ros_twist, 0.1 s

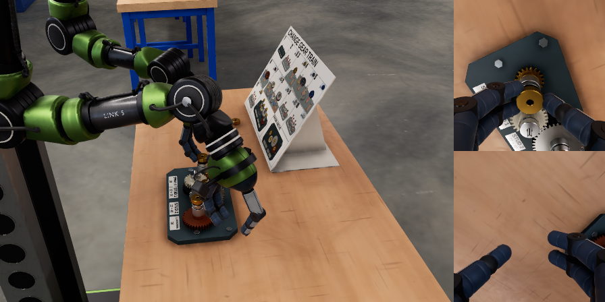R 391 -339 160, 0 0 -100, -72 69 0, 38, tips 0 -28 145, 12 27 146, -12 27 147. L 352 2 86, 0 0 -100, 88 -48 0, 19, tips 0 21 144, 12 -15 147, -12 -15 146. Base. Camera 327 -951 698, 8 84 -53, 99 -10 -2

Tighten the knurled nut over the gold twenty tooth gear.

right_twist: {linear: {x: 0.000, y: 0.000, z: 0.000}, angular: {x: 0.00, y: 0.00, z: 0.00}}
right_gripper: {position: 0.038}
right_thumb: {thumb_x: 0.000, thumb_y: 0.000, thumb_z: 0.000}
right_index: {index_x: 0.000, index_y: 0.000, index_z: 0.000}
right_middle: {middle_x: 0.000, middle_y: 0.000, middle_z: 0.000}
left_twist: {linear: {x: 0.000, y: 0.000, z: 0.000}, angular: {x: 0.00, y: 0.00, z: 0.00}}
left_gripper: {position: 0.021}
left_thumb: {thumb_x: 0.000, thumb_y: 0.027, thumb_z: 0.006}
left_index: {index_x: 0.000, index_y: -0.027, index_z: 0.006}
left_middle: {middle_x: 0.000, middle_y: -0.021, middle_z: 0.006}
cmd_vel: {linear: {x: 0.000, y: 0.000}, angular: {z: 0.00}}
